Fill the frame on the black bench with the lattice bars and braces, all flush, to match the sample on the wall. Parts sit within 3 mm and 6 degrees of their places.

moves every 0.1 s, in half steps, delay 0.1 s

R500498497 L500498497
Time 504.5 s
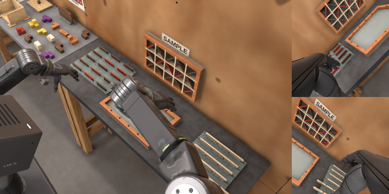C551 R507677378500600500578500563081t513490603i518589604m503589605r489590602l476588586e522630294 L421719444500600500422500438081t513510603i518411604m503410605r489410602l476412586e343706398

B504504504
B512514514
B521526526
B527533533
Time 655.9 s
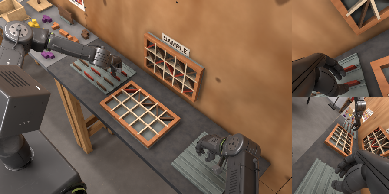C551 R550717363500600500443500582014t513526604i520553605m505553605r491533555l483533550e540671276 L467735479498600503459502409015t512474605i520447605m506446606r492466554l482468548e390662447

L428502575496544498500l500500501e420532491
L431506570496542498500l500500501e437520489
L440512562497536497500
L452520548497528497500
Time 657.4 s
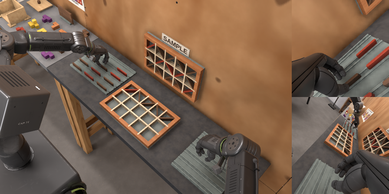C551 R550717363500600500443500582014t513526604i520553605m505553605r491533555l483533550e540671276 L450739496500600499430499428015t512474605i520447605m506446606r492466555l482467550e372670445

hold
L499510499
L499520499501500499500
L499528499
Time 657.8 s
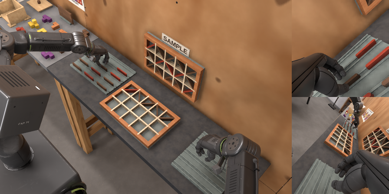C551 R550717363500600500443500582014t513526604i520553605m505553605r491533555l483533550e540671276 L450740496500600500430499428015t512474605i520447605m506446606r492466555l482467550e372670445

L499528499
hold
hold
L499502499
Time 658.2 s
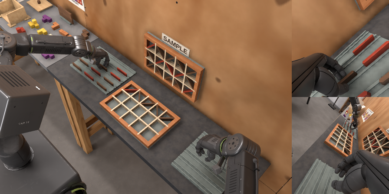C551 R550717363500600500443500582014t513526604i520553605m505553605r491533555l483533550e540671276 L450744496500600500430500428015t512474605i520447605m506446606r492466555l482467550e373672445

hold
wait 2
Lt500495500i500504501m500506500
hold
Lt500495500i500505500m500506500
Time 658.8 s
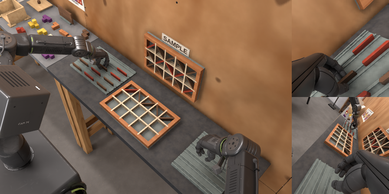C551 R550717363500600500443500582014t513526604i520553605m505553605r491533555l483533550e540671276 L450744496500600500430500428009t512472605i520449606m506450606r492466555l482467550e373672445

Lt500495500i500507500m500501500
Lt500495500i500507500m500500499
Lt500499499i499505499m500503499
L499500499t501493497i498503497m499505498r500500499l500500499
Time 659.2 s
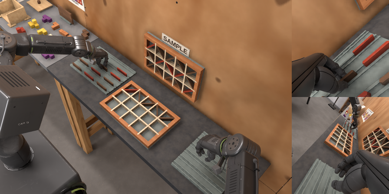C551 R550717363500600500443500582014t513526604i520553605m505553605r491533555l483533550e540671276 L450744496500600500430500428004t512469605i521454607m506451606r492466555l482467550e373672445

Lt502488495i498505497m499507497r500500497l500500498
L499490499t502484495i498505497m499508497l501500498
L499476499t502486495i499506497l501500498
L505456490500502500500i499507497m500508496r500500498l501500498
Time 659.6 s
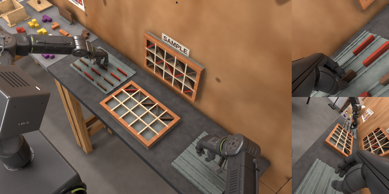C551 R550717363500600500443500582014t513526604i520553605m505553605r491533555l483533550e540671276 L450743496500600500430500428001t512467604i520453606m505453606r492466553l482467548e373671445

L517440471500506500500i499508497r500500498
L536440447499514499500r500500498l500500498e497474497
L554454419500520497500
L569472400499526496500m499506497r500500498l500500498
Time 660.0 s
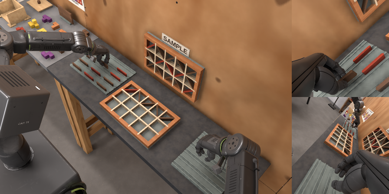C551 R550717363500600500443500582014t513526604i520553605m505553605r491533555l483533550e540671276 L455734490501600500426501432001t512468604i521454605m506453605r492466551l482467546e372668445

L577488391497528497500
L578494387497528497500
L578498387497528497500r500499498l500499498e548488508
L577498385499528496500
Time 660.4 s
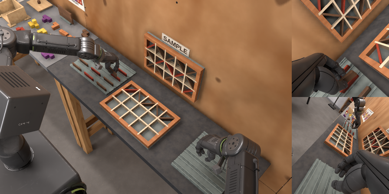C551 R550717363500600500443500582014t513526604i520553605m505553605r491533555l483533550e540671276 L466733474502600499418501443001t512468604i521454605m505453605r492466549l482467545e375667445

L577496388499530496500
L575496389497530497500
L578494390496530496500r499499499l500499500
L580496388496528496500e578496503
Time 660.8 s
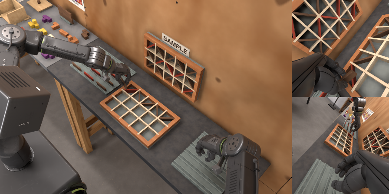C551 R550717363500600500443500582014t513526604i520553605m505553605r491533555l483533550e540671276 L481732454503600498409502459001t512468604i521454605m505453605r492465547l482466543e386666447

L578498387497528494500e585494499
L577502385499528496500
L574504388499530496500
L573502389499530496500
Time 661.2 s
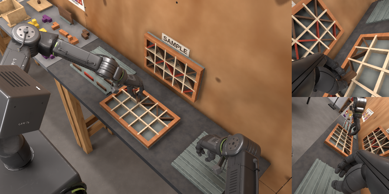C551 R550717363500600500443500582014t513526604i520553605m505553605r491533555l483533550e540671276 L493732439505600497404504472001t512468604i521454605m505453605r491465547l482465543e396665447

L573500389497530497500
L573502392497528497500e593504478
L571504396497526497500e591508475
L560514411499522496500e579510475
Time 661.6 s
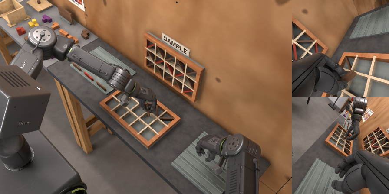C551 R550717363500600500443500582014t513526604i520553605m505553605r491533555l483533550e540671276 L505733421505600495401505488001t512468604i521454605m505453605r491465547l482465543e410666445

L545522430499516496500
L528524456499510496500
hold
L502508493
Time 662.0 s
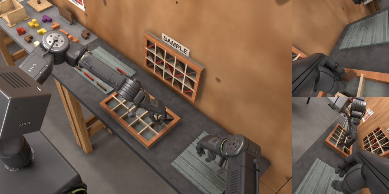C551 R550717363500600500443500582014t513526604i520553605m505553605r491533555l483533550e540671276 L513736410506600493400506497001t512468604i521454605m505453605r491465547l482465543e422668441

hold
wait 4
L496498501
hold
L496498501
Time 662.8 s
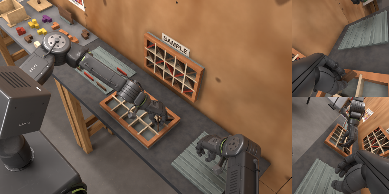C551 R550717363500600500443500582014t513526604i520553605m505553605r491533555l483533550e540671276 L513737410507600493400507497001t512468604i521454605m505453605r491465547l482465543e422669441

hold
hold
L497506500
L494514500497498500500
L494518500
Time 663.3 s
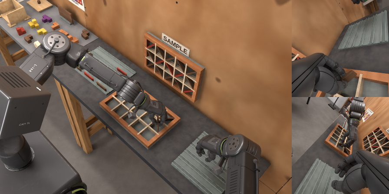C551 R550717363500600500443500582014t513526604i520553605m505553605r491533555l483533550e540671276 L513738410507600493400507497001t512468604i521454605m505453605r491465547l482465543e422670441

L494516500500500500500t503487495i497508497m500505498r500499500
L496512504506504500500
L497506505510504499500
L497504505513502499500
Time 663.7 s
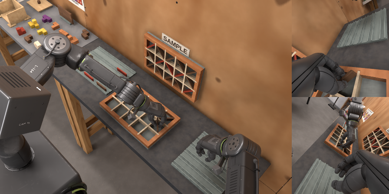C551 R550717363500600500443500582014t513526604i520553605m505553605r491533555l483533550e540671276 L513740410507600494400507498001t512468604i519454606m506453605r491464547l482465543e422671441

L498502504513500499500
L499502501511496501500
L501500501507492499500
L500500500506488500500
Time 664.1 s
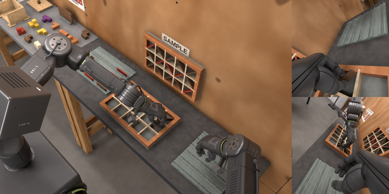C551 R550717363500600500443500582014t513526604i520553605m505553605r491533555l483533550e540671276 L513741411507600500400507498001t513467604i519454606m506453606r491464547l482465543e423671441

L500500500504488499500
L499500499503496500500
L496500498501504499500
L493500498501510499500
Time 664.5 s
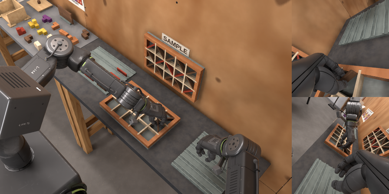C551 R550717363500600500443500582014t513526604i520553605m505553605r491533555l483533550e540671276 L513741411507600503400507494001t513468604i519454605m506453606r491464547l482465543e424672441

L493500498501512499500t501487495i499507497m499506497
L495500497503506500500
L497502497503500500500
L499508496
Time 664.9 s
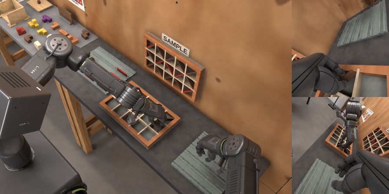C551 R550717363500600500443500582014t513526604i520553605m505553605r491533555l483533550e540671276 L513741411507600504400507498001t512467604i519454605m505453605r491464547l482465543e424672441

L497514497500496500500
L499518499
L497518500
hold
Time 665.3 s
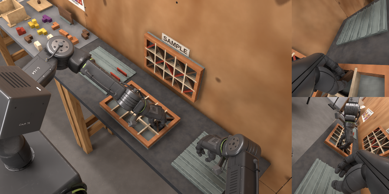C551 R550717363500600500443500582014t513526604i520553605m505553605r491533555l483533550e540671276 L513743410507600504400507496001t512467604i519454605m505453605r491464547l482465543e424673441

hold
hold
hold
Lt500494498i500504499m500503499
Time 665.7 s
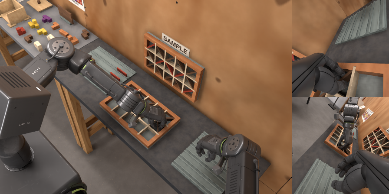C551 R550717363500600500443500582014t513526604i520553605m505553605r491533555l483533550e540671276 L513744410507600504400507496001t512467604i519454605m505453605r491464547l482465543e424675441

Lt500499500i500500501m500500501
Lt500501500i500499500m500499500
Lt500501500i499498500m500498500
Lt500502499i500498499m500497499
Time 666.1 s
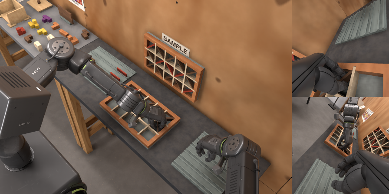C551 R550717363500600500443500582014t513526604i520553605m505553605r491533555l483533550e540671276 L513744410507600504400507496005t512470604i519453606m505452606r491464547l482465543e424675441

Lt500502500i500497500m500496500
Lt500505500i500495500m500493500r500502502l500501502
Li500496500m500492501r500503503
Lt501503500m500492501r500501505l501502505
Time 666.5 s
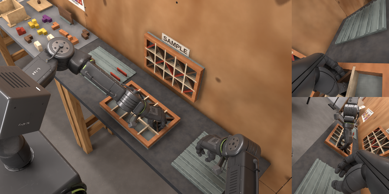C551 R550717363500600500443500582014t513526604i520553605m505553605r491533555l483533550e540671276 L513744410507600504400507496010t512473604i519449606m505451604r491465548l482465544e424675441

Li501498500m500492501r500500503l500500503
L501498501i501497500m500492502r500500502l500500503
L501494501m500491502r500500502
L501484501i501497500m499491503e501484499
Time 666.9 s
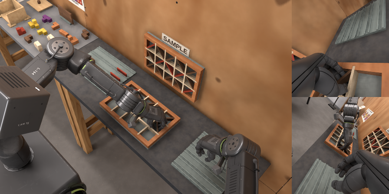C551 R550717363500600500443500582014t513526604i520553605m505553605r491533555l483533550e540671276 L513744410507600504400507496012t513474604i519449605m505450603r491466552l481466548e424675441

L501468501m499490503r500500502e501472499
L492458518500496500500r500500502l501500501
L478452544499488501500i500501500
L460456576499478501500m500502500
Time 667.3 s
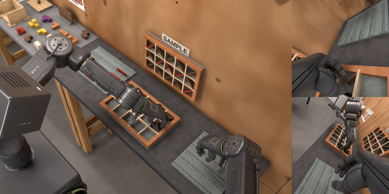C551 R550717363499600500443500582014t513526604i520553605m505553605r491533555l483533550e540671276 L513740411507600504400507495019t513474604i520446605m505441606r491466555l482466549e424671441

L448466601499472501500m501506499l500501501
L440480613497468503500e427484523
L437490621497468503500e427490520
L435496622497466503500e428490516
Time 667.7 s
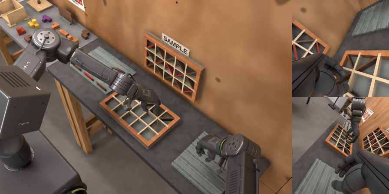C551 R550717363500600500443500582014t513526604i520553605m505553605r491533555l483533550e540671276 L505735427506600504402506480016t513475604i520447605m505446606r491466555l482467550e413668444

L437498624497466503500
L437498621497466503500
L440500621498466504500
L440498621500466503500
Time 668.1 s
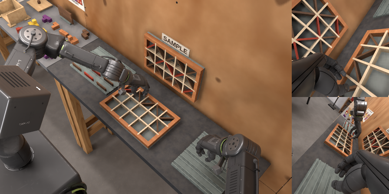C551 R550717363500600500443500582014t513526604i520553605m505553605r491533555l483533550e540671276 L495734447504600502408504462016t513475604i520447605m506446605r491466555l482467550e402667447

L441498620500466503500e460502503
L440498621499466501500e463496501
L435500620497466503500
L437504616497466503500
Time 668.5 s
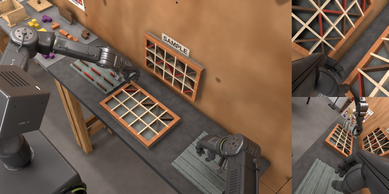C551 R550717363500600500443500582014t513526604i520553605m505553605r491533555l483533550e540671276 L484735469502600501418502443016t513475604i520447605m506446605r491466555l482467550e392667447

L439508609499468501500
L448516592499472501500
L462524572501480501500
L476524545501486501500
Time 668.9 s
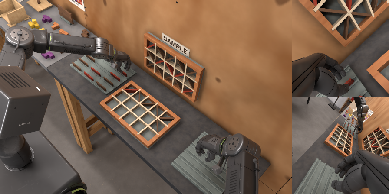C551 R550717363500600500443500582014t513526604i520553605m505553605r491533555l483533550e540671276 L475736484501600500427500432016t513475604i520447605m506446605r491466555l482467550e389668447

hold
hold
hold
L499498499500500500500
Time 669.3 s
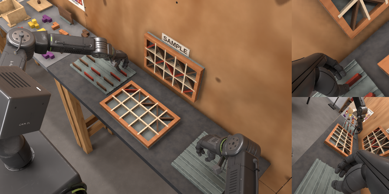C551 R550717363500600500443500582014t513526604i520553605m505553605r491533555l483533550e540671276 L473739488500600501430500428016t513475604i520447605m506446605r491466555l482467550e389670448

hold
hold
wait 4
L499498496
hold
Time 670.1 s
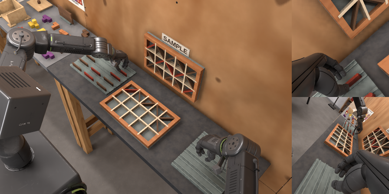C551 R550717363500600500443500582014t513526604i520553605m505553605r491533555l483533550e540671276 L473739488500600500430500428016t513475604i520447605m506446605r491466555l482467550e389670448

hold
hold
L500508497
L500520497
L500526497
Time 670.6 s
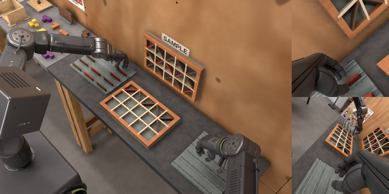C551 R550717363500600500443500582014t513526604i520553605m505553605r491533555l483533550e540671276 L474740488500600500430500428016t513475604i520447605m506446605r491466555l482467550e389670448

L499526499500498500500e514508501
hold
hold
L497502497
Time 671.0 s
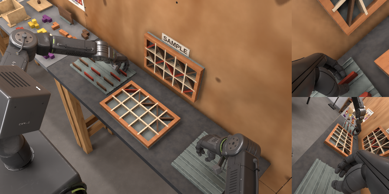C551 R550717363500600500443500582014t513526604i520553605m505553605r491533555l483533550e540671276 L474743488500600500431500428016t513475604i520447605m506446605r491466555l482467550e391672448

hold
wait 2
Lt500497500i500504500m500506499
Lm500506499
Lt500497500i500504500m500505500
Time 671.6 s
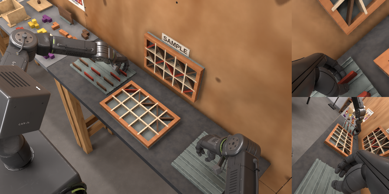C551 R550717363500600500443500582014t513526604i520553605m505553605r491533555l483533550e540671276 L474744488500600500431500428012t513473604i520449605m506449605r491466555l482467550e391672448

Lt500497500i500504500m500504500
Lt500497500i500504500m500504500
Lt500497500i500505500m500505500
Lt499500500i500505500m499500500
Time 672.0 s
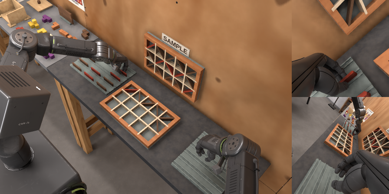C551 R550717363500600500443500582014t513526604i520553605m505553605r491533555l483533550e540671276 L474744488500600500431500428004t513471604i520453605m506454605r491466555l482467550e391672448

Lt500498500i499501500m500501500
Lt500492498i499502499m499503498r500500499l500500499
Lt501487495i498504497m500506497r500500497l501500498
Lt501486495i499506497
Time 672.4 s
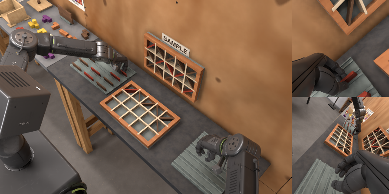C551 R550717363500600500443500582014t513526604i520553605m505553605r491533555l483533550e540671276 L474744488500600500431500428003t513470605i520454606m505454605r491466555l482467550e391672448

Li499507497m500507497l501500498
Lr500500498l501500498
L500498500r500500498
L500488500r500500498l500500498
